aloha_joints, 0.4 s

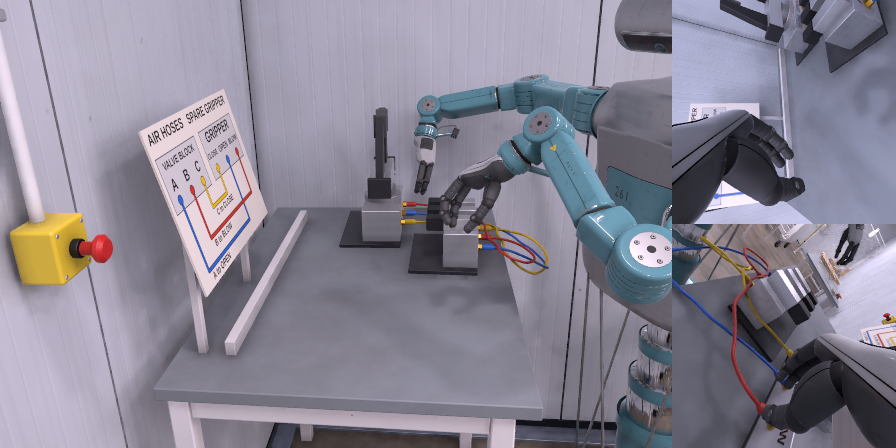R joints 100 101 -104 72 132 -76 -108, 322 -612 983, 19 -8 -98, 39 92 0, 33, tips 15 23 124, 21 71 125, 4 71 125. L joints 72 8 -58 113 34 -94 -2, 482 -41 1103, 53 21 -82, -36 93 0, 26, tips 15 -26 125, 21 -68 125, 4 -67 125. Torso joints 334. Base. Camera 963 923 1520, -23 -90 -36, -96 26 -5
[1.252, 0.136, -1.016, 1.967, 0.587, -1.640, -0.038, 0.27, 0.015, -0.026, 0.125, 0.021, -0.068, 0.125, 0.004, -0.067, 0.125, 1.744, 1.756, -1.818, 1.263, 2.300, -1.324, -1.880, 0.35, 0.015, 0.023, 0.124, 0.021, 0.071, 0.125, 0.004, 0.071, 0.125, 0.334, 0.000, 0.000, 0.000]

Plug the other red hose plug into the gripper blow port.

[1.253, 0.135, -1.016, 1.965, 0.587, -1.640, -0.038, 0.27, 0.015, -0.027, 0.124, 0.021, -0.067, 0.125, 0.004, -0.067, 0.125, 1.891, 2.139, -1.712, 1.725, 2.179, -1.167, -1.898, 0.42, 0.015, 0.019, 0.124, 0.021, 0.074, 0.125, 0.004, 0.075, 0.125, 0.334, 0.000, 0.000, 0.000]
